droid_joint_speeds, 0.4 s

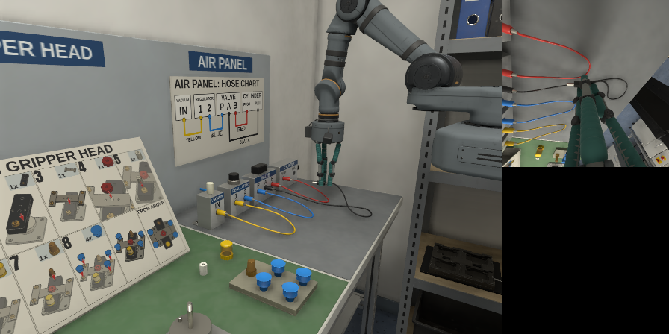R joints 0 -1 42 130 -2 10 12, 500 3 75, -1 0 -100, -26 -97 0, 17. Torso joints 877. Base. Camera -39 897 394, 68 -69 -26, -71 -70 0

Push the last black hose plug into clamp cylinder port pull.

[0.19, 0.12, 0.26, -0.85, -0.20, 0.67, 0.03, 1.00, 0.000, 0.000, 0.000, 0.000]
